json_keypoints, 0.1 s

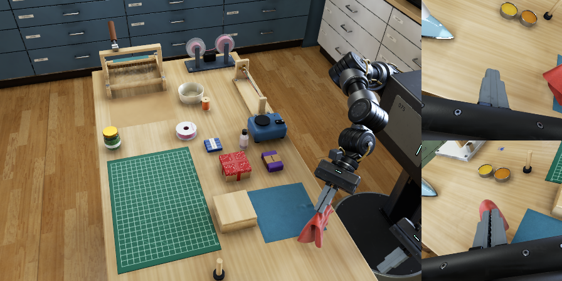R 619 265 982, 66 50 -56, 60 -80 0, 2. L 540 453 958, 71 10 -69, 14 -99 0, 0. Camera 1067 797 1816, -19 -71 -68, -97 26 0
{"right": {"points": [539.7, 205.4, 1049.1, 612.4, 273.9, 981.7, 625.6, 256.3, 981.6]}, "left": {"points": [454.2, 441.2, 1041.6, 541.1, 443.4, 958.3, 538.3, 463.2, 958.3]}}

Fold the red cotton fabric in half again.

{"right": {"points": [542.8, 201.7, 1064.7, 615.3, 270.7, 997.4, 629.2, 252.2, 997.4]}, "left": {"points": [454.0, 441.3, 1041.5, 540.9, 443.5, 958.2, 538.1, 463.3, 958.2]}}
